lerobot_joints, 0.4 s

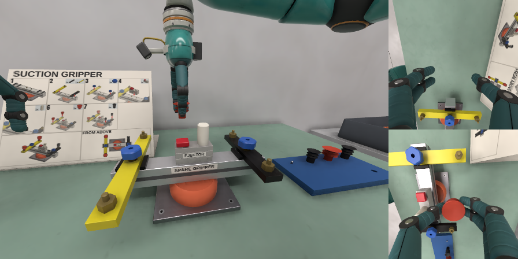R joints 89 50 -61 92 92 -100 76, 485 -136 171, 0 0 -100, 97 -26 0, 26, tips 0 -23 145, 12 20 146, -12 20 146. L joints 90 57 -67 95 -86 94 44, 484 173 157, 0 0 -100, 97 -25 0, 69, tips 0 44 145, 12 -43 147, -12 -43 147. Torso joints 482. Base. Head -24 20. Camera 193 -38 228, 86 -38 -34, -41 -91 0
{"right_j1.pos": 89.0, "right_j2.pos": 49.7, "right_j3.pos": -60.8, "right_j4.pos": 92.4, "right_j5.pos": 91.8, "right_j6.pos": -99.8, "right_j7.pos": 76.4, "right_grip.pos": 20, "right_thumb_x.pos": 0.0, "right_thumb_y.pos": -22.9, "right_thumb_z.pos": 144.7, "right_index_x.pos": 11.5, "right_index_y.pos": 19.6, "right_index_z.pos": 146.0, "right_middle_x.pos": -11.5, "right_middle_y.pos": 20.1, "right_middle_z.pos": 146.3, "left_j1.pos": 89.9, "left_j2.pos": 56.6, "left_j3.pos": -67.1, "left_j4.pos": 95.4, "left_j5.pos": -85.6, "left_j6.pos": 93.9, "left_j7.pos": 43.5, "left_grip.pos": 55, "left_thumb_x.pos": 0.0, "left_thumb_y.pos": 43.8, "left_thumb_z.pos": 145.1, "left_index_x.pos": 11.5, "left_index_y.pos": -42.7, "left_index_z.pos": 146.5, "left_middle_x.pos": -11.5, "left_middle_y.pos": -42.6, "left_middle_z.pos": 146.5, "t1.pos": 481.8, "forward.pos": 0.0, "left.pos": 0.0, "turn_left.pos": 0.0, "pan.pos": -24.1, "tilt.pos": 20.1}

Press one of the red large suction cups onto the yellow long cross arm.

{"right_j1.pos": 93.9, "right_j2.pos": 36.4, "right_j3.pos": -62.6, "right_j4.pos": 77.2, "right_j5.pos": 89.0, "right_j6.pos": -99.7, "right_j7.pos": 74.9, "right_grip.pos": 9, "right_thumb_x.pos": 0.0, "right_thumb_y.pos": -6.2, "right_thumb_z.pos": 138.7, "right_index_x.pos": 11.5, "right_index_y.pos": 7.1, "right_index_z.pos": 141.7, "right_middle_x.pos": -11.5, "right_middle_y.pos": 6.1, "right_middle_z.pos": 141.7, "left_j1.pos": 89.8, "left_j2.pos": 56.6, "left_j3.pos": -67.1, "left_j4.pos": 95.4, "left_j5.pos": -85.6, "left_j6.pos": 93.8, "left_j7.pos": 43.5, "left_grip.pos": 55, "left_thumb_x.pos": 0.0, "left_thumb_y.pos": 44.0, "left_thumb_z.pos": 145.1, "left_index_x.pos": 11.5, "left_index_y.pos": -42.7, "left_index_z.pos": 146.5, "left_middle_x.pos": -11.5, "left_middle_y.pos": -42.6, "left_middle_z.pos": 146.4, "t1.pos": 481.8, "forward.pos": 0.0, "left.pos": 0.1, "turn_left.pos": 0.0, "pan.pos": -24.1, "tilt.pos": 20.1}
